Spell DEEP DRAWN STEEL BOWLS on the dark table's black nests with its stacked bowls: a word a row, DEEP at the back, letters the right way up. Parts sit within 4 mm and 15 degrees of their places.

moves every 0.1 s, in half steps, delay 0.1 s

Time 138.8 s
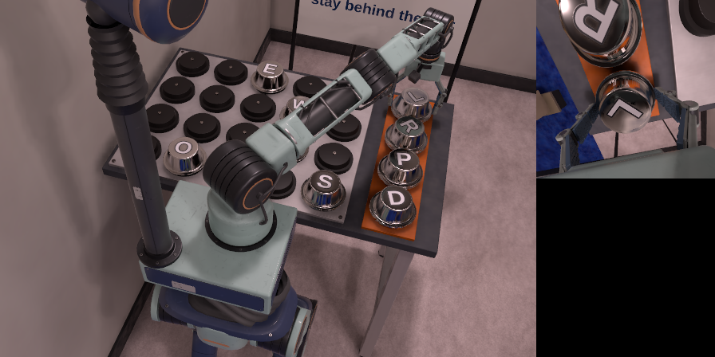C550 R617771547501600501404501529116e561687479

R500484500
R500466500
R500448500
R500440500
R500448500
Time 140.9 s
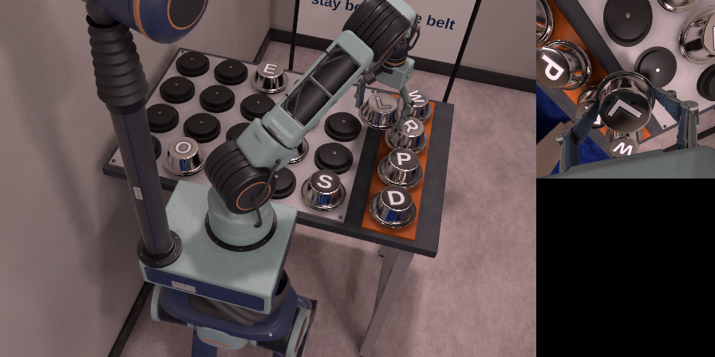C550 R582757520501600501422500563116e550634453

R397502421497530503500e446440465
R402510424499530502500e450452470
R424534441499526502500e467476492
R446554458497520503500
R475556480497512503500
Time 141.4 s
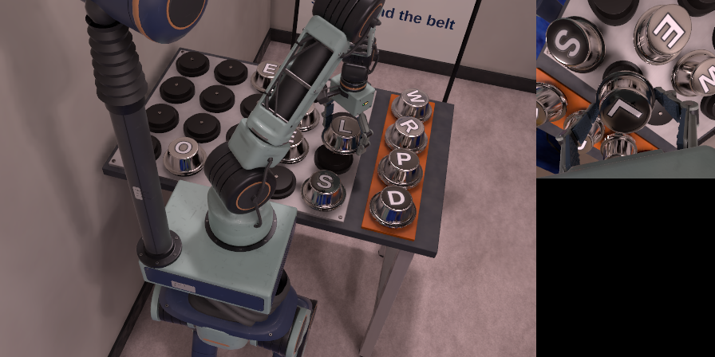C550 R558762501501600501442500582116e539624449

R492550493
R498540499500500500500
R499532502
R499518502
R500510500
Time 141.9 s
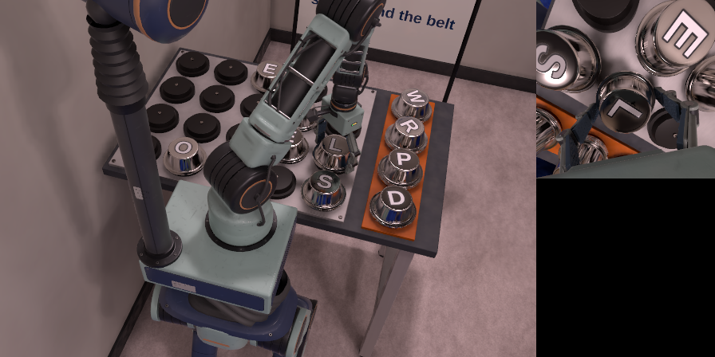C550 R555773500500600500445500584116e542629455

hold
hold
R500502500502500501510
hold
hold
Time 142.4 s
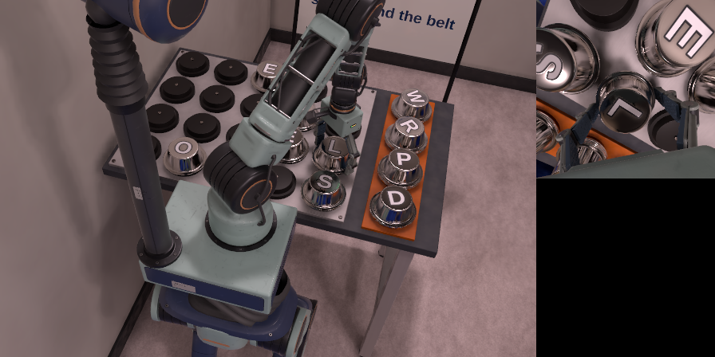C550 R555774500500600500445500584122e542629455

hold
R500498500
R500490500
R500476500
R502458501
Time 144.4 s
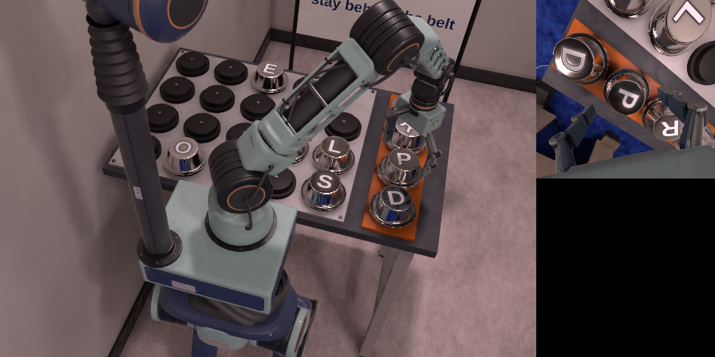C550 R598758487500600500443500582126e554631436

R498566501
R499568502
R499544502
R498522499
R500508500
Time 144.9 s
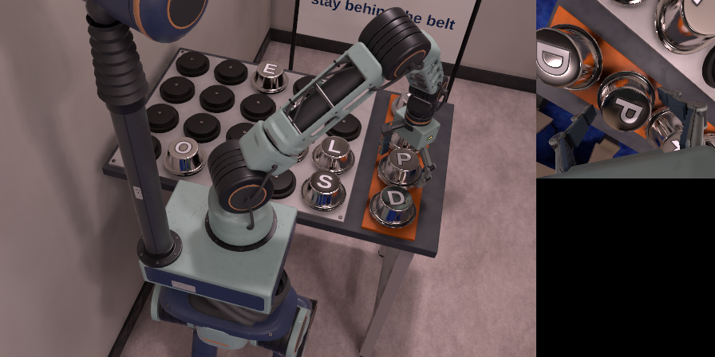C550 R598771487500600500443500582126e559637440

R500502500
hold
hold
R500500500500500500482
hold
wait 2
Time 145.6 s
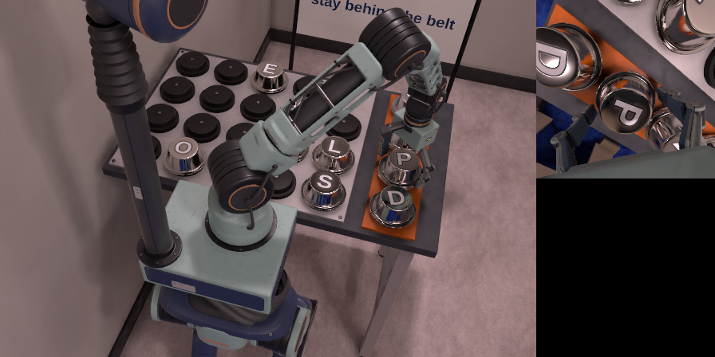C550 R598771487500600500443500582116e559637440

hold
hold
R501494498
R501484498
R500466500
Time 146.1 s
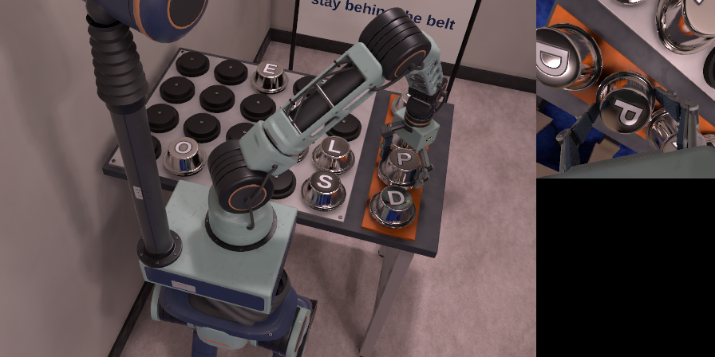C550 R598770487500600500443500582115e559637440

R499448502
R499442502
R500450500
R501466498
R500484500
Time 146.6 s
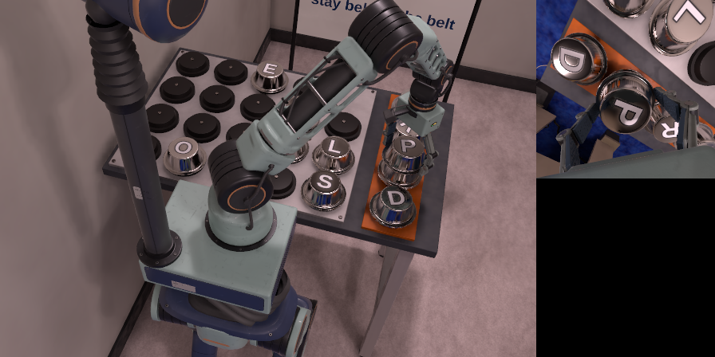C550 R598757487500600500443500582115e553630437

hold
hold
hold
R492500514500502500500e502504501
R480500532e498504512
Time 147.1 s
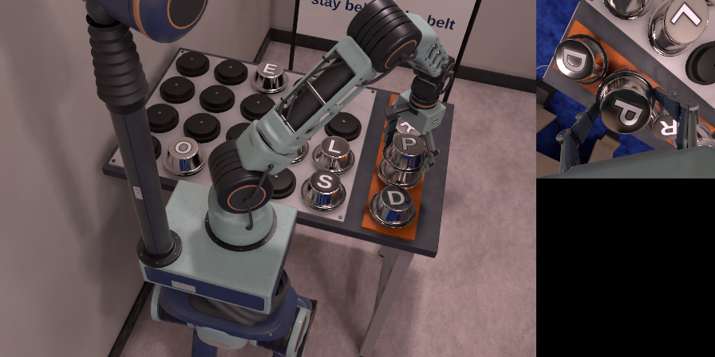C550 R597757488500600500444500583115e553631437

R462500557500504500500
R445500584500506500500
R434500601501508498500
R427500610500508500500
R424500613502508501500
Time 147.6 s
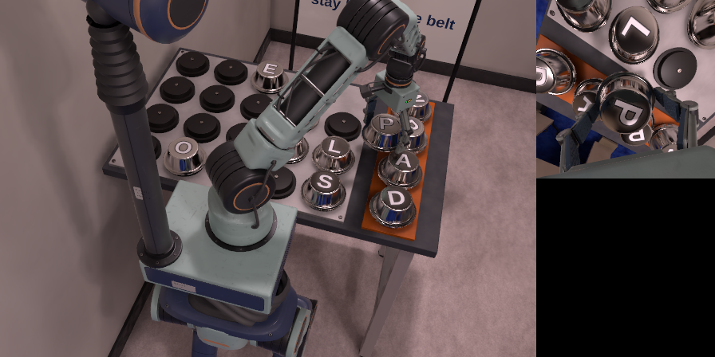C550 R582757511500600499449501586115e549632451

R426500613502510501500
R425498615502510501500e479526569
R423500615502508501500e477532568
R425500615502508499500e472536571
R423498615502508499500
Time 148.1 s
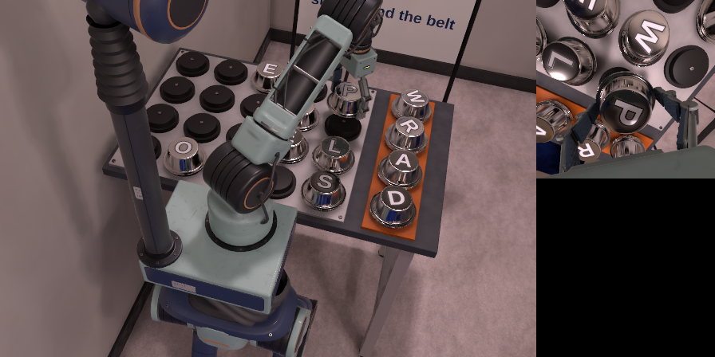C550 R562757542500600500456500590115e542640470

R423500615502508501500
R430508608502508501500
R441528593502508501500
R454550568502508499500
R477558535502504499500
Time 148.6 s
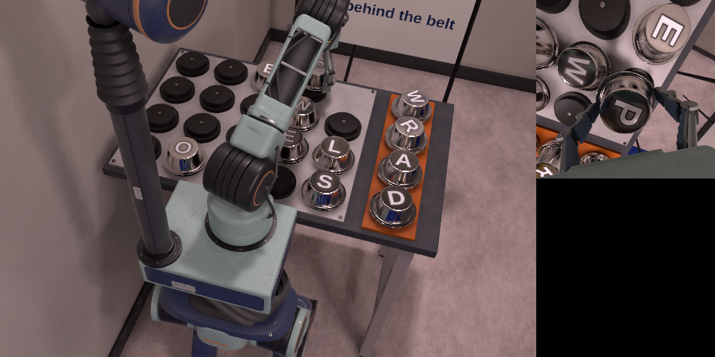C550 R545762568500600499464501593115e532656489

R495552511
R502544501
R502532499
R501522498
R501512498
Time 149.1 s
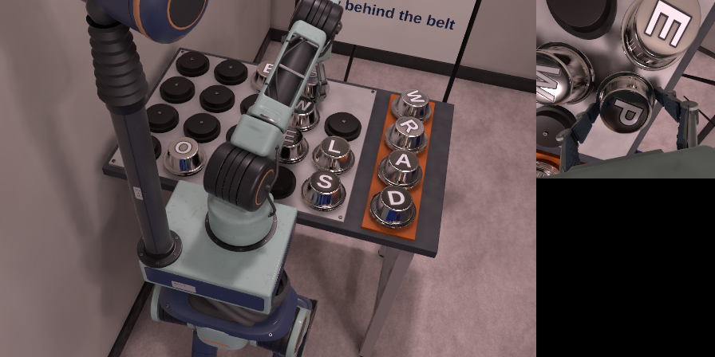C550 R544773569500600500464500593115e532662492

hold
hold
R500502500500500500510
hold
hold
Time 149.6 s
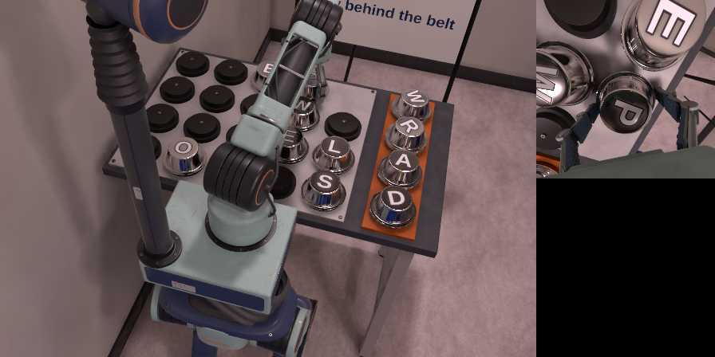C550 R544774569500600500464500593123e532662493

hold
R500498500
R500490500
R500478500
R500462500500496500500
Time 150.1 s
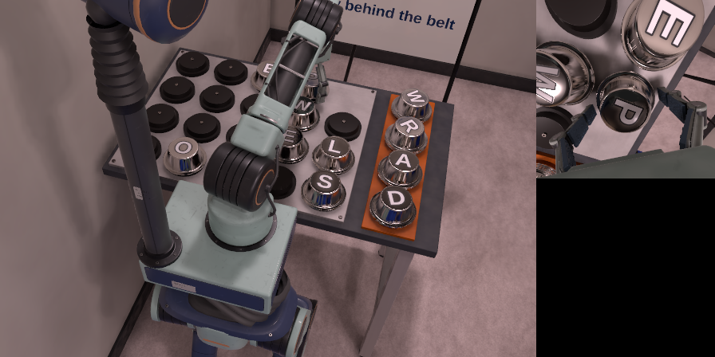C550 R544772569500600500464500593126e532661492

R506446495500490500500e510474482
R531442474500482500500
R561444451500474500500
R583462431499470502500
R595482422498468501500
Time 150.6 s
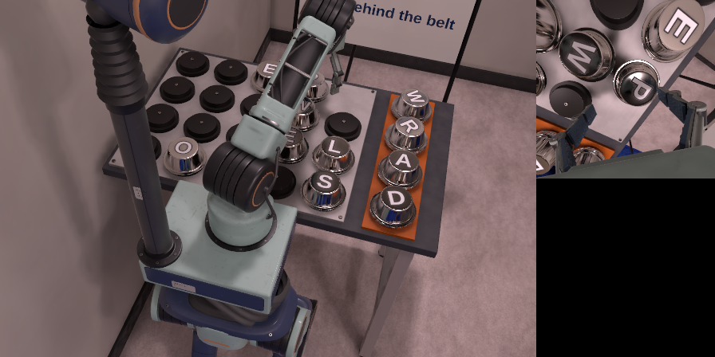C550 R555758560500600501447499585126e539650482

R600496417498468501500
R601500416498468499500
R601500416500468500500e554490439
R600500417500466500500e555498437
R600500417498466499500e549502442
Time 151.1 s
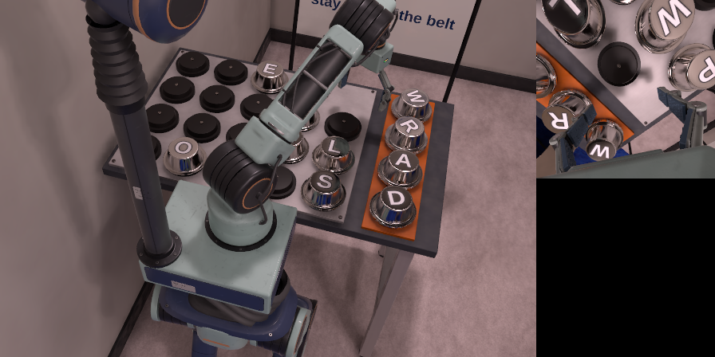C550 R582758537500600501423499564126e553646465

R598500419498468499500
R593500421498470499500
R579502434500474500500
R561500451500482500500
R538500470498490499500
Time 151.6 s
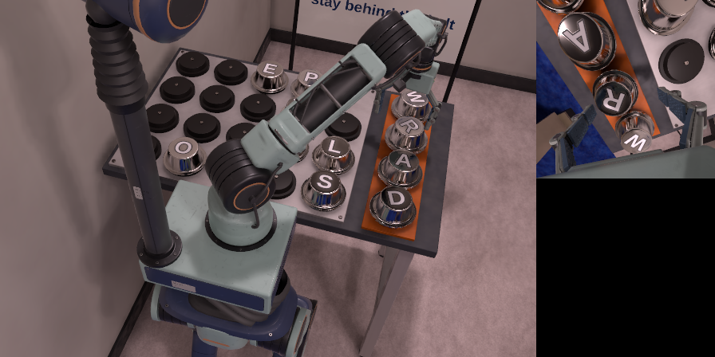C550 R605758519499600501409499543126e563648452

R517500486498494499500
hold
R500500500
hold
hold
R501534498
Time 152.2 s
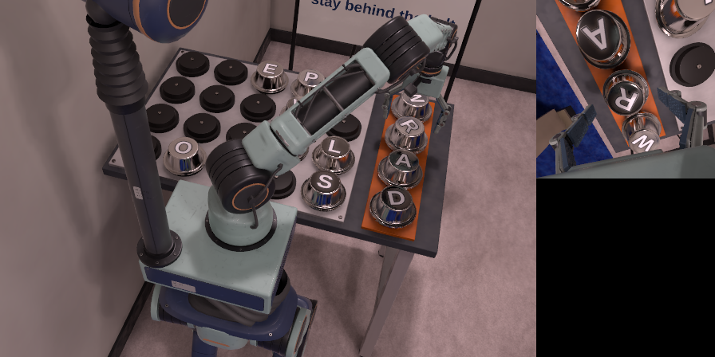C550 R607758517500600500408500540126e564649451

R501566498
R501568498
R499544502e511522503
R500522500e506512500
R500510500e502506499
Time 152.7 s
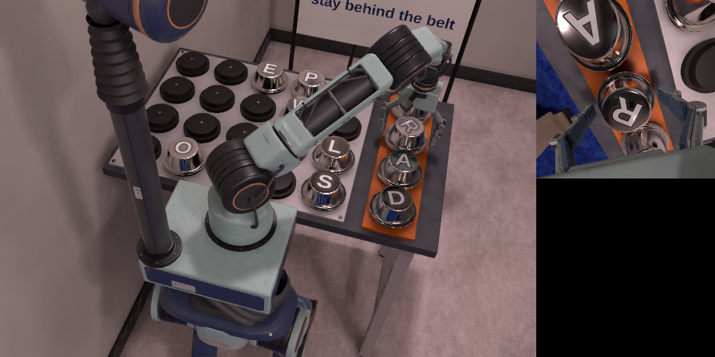C550 R607771516500600500408500540126e567655454

hold
hold
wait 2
R500500500500500500482
hold
hold
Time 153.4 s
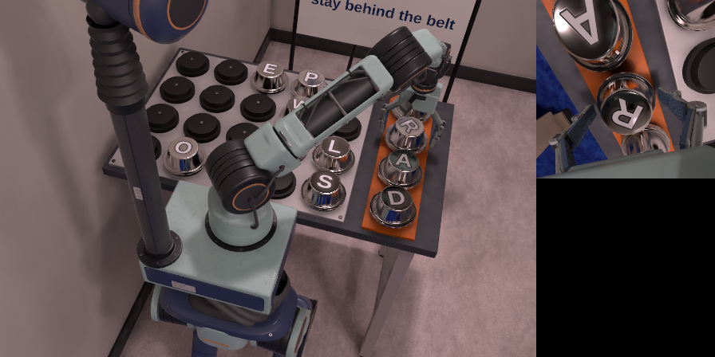C550 R607771517500600500408500540124e567655453

hold
hold
hold
R500496500
R500486500
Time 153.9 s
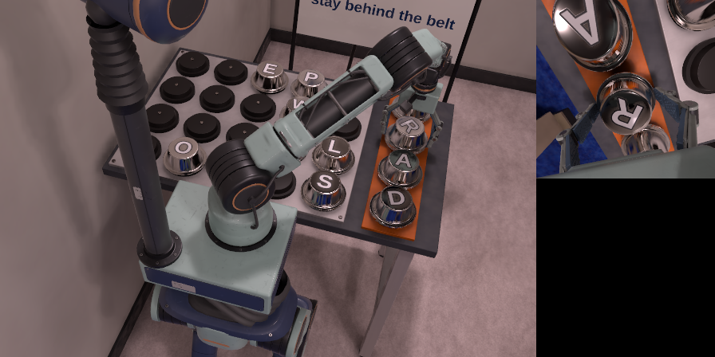C550 R607771517499600500408500540115e567655453

R500468500
R500450500
R500446500
R500452500
R500468500
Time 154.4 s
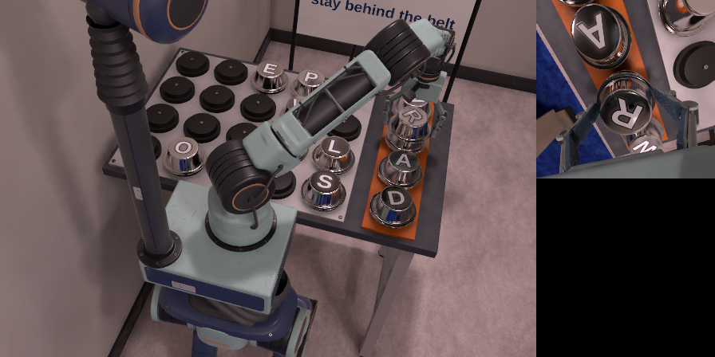C550 R607759517500600500408500540115e564649451

hold
hold
R500500500
hold
R493498502
R479500506500496500500
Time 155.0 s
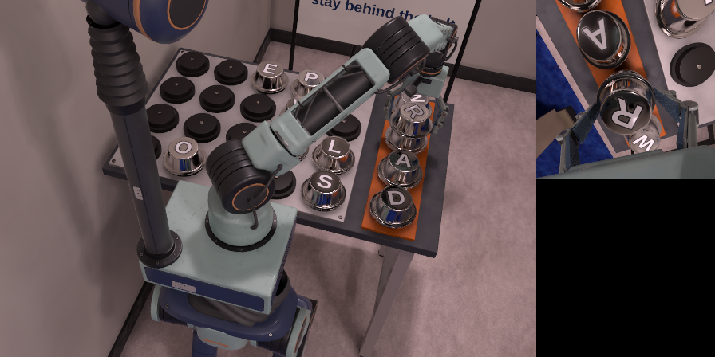C550 R607758517500600500408500540115e564648451

R454500513501492498500
R422500524501488498500
R396498533500484500500e471472514
R383498536498480501500e470474518
R376500538499478502500
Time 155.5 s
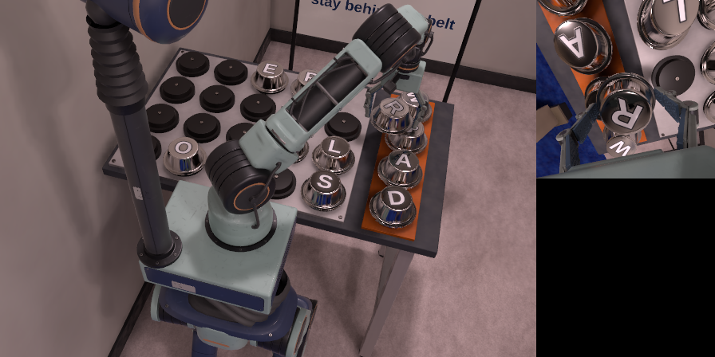C550 R588758523501600500405500530115e556642454

R373500539499478502500
R375500540499480502500
R373500539500480500500
R371500540502478501500e461492532
R371500540499478502500e464498535
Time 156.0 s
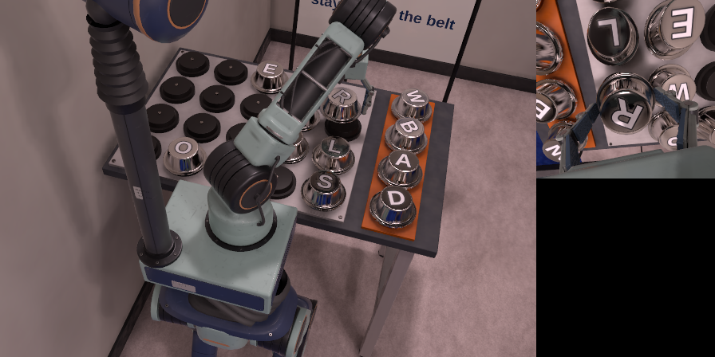C550 R554758533501600500401501511115e545636463

R373500541499480502500e461500540
R373500541499480502500e458502542
R373500539502478501500e456506543
R373498539502478501500e453510544
R373498539499480502500e453514546
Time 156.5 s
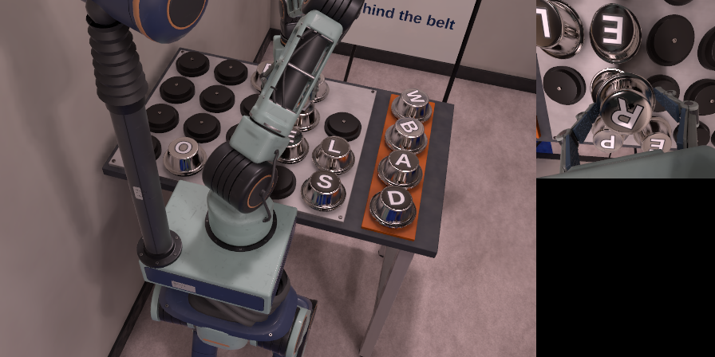C550 R519758544501600500400501491115e533638475

R373500539499480502500e450520550
R376500538502480501500e446522548
R373500539502478501500e442526547
R385512536502480501500e446534548
R408536529502482501500
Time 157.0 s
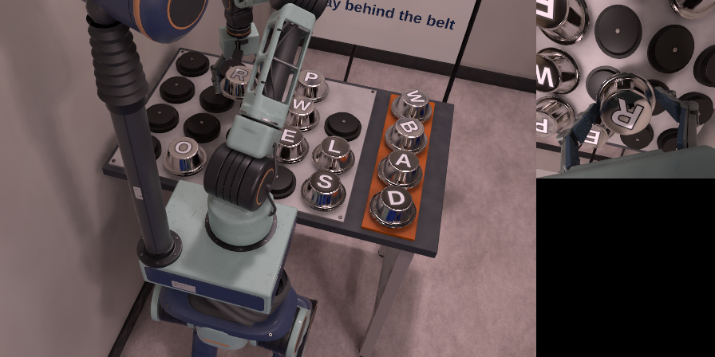C550 R485758554500600500404500471115e518645488

R440550519502486501500
R476552510
R498546501
R502540499
R500526500
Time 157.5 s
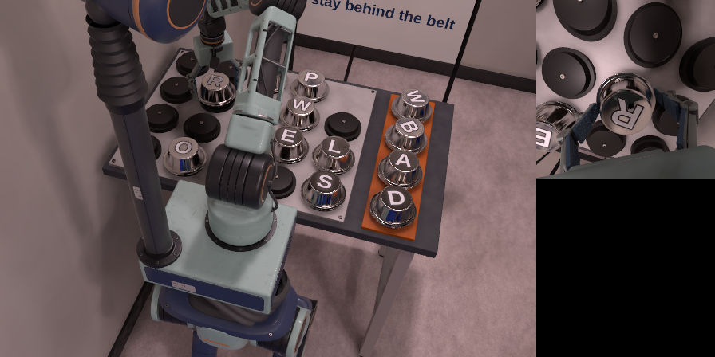C550 R475771558500600500407500464115e513653495

R500516500
R502508501
hold
hold
R500502500500500500510
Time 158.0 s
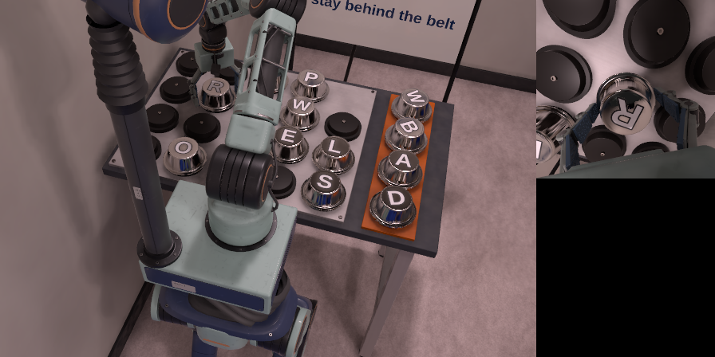C550 R474774558500600500407500464115e513654496

hold
hold
hold
R500494500
R501486498
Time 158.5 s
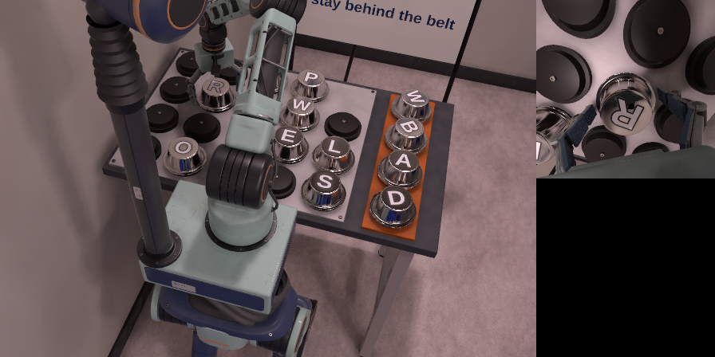C550 R474774558500600500407500464126e513654496

R501470498
R502454501
R520444489
R554446468
R586458451e556450446
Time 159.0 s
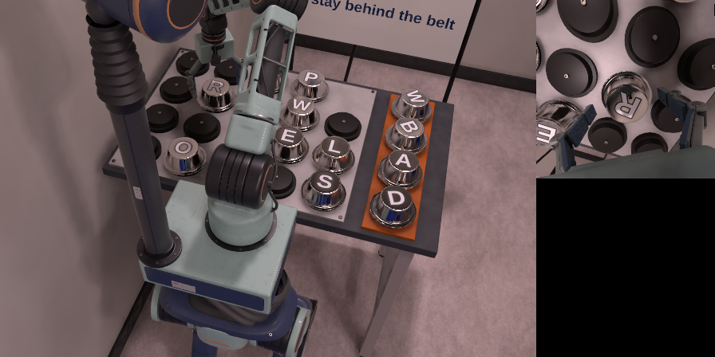C550 R477763556500600500407500464126e516645489

R603478441498498499500e566458441
R613492436e563464438
R616498435e559468436
R616500433e555470435
R614500434e551476436
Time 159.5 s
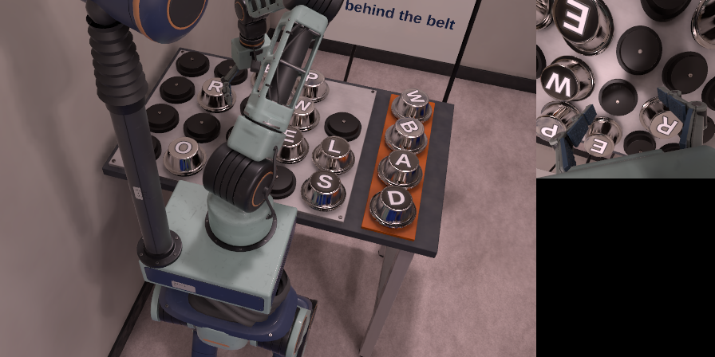C550 R507758539500600501407500463126e533635472

R616500433498498499500
R618500433
R616500433
R613500436
R616500435e540498437
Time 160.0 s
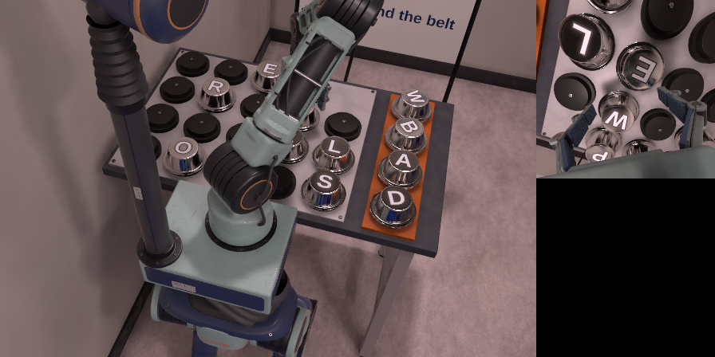C550 R538758521500600500407500462126e544630453

R614500434498498499500e540502437
R615500432e537504440
R616500433e534506441
R616500435e532510443
R616500433e531514445
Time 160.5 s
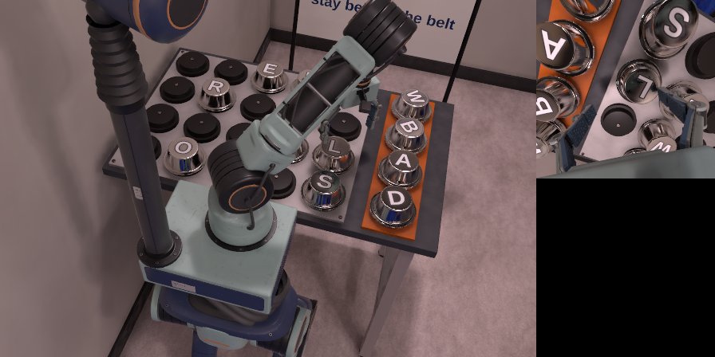C550 R569758504499600500408499461126e555632437

R611500437501498498500e530516450
R603502441e528520456
R583500452e522518467
R554500466
R530500484
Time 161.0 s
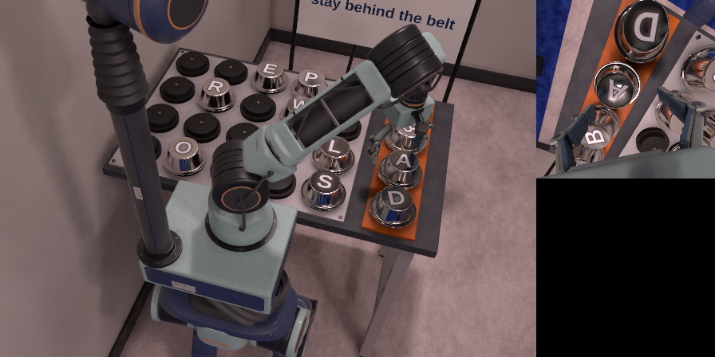C550 R596758488499600501408500460126e562637426

R512500493
R502500499498500499500
R500500500
hold
hold
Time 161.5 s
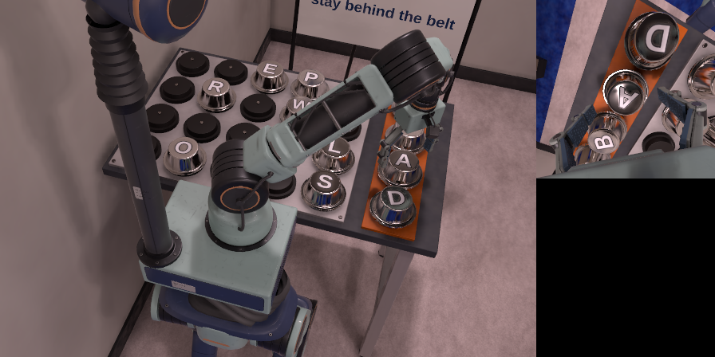C550 R598758487500600500408500460126e562637426

hold
R498534499
R498566499
R500566500
R500544500
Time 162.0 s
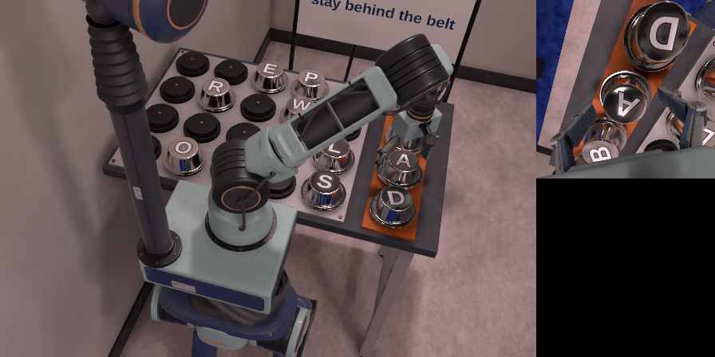C550 R598769487500600500408499460126e566642428

R499522498
R500508500
R500502500
hold
hold
R500500500500500500483
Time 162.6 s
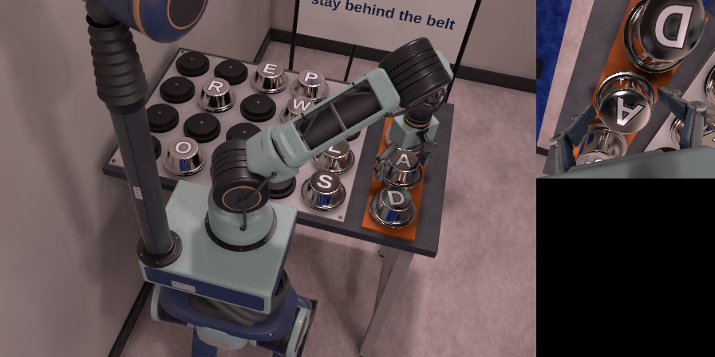C550 R598772487500600500408500460126e567643429

hold
hold
hold
hold
R500500500500500500492
